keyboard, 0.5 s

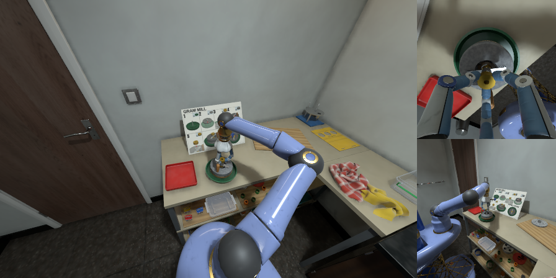R 75 576 521, 0 100 0, 42 0 -91, 25, tips 0 -21 146, 18 10 145, -18 10 146. Base. Camera 683, 0 64 77, 100 0 0

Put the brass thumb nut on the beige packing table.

> r10 e3 x15
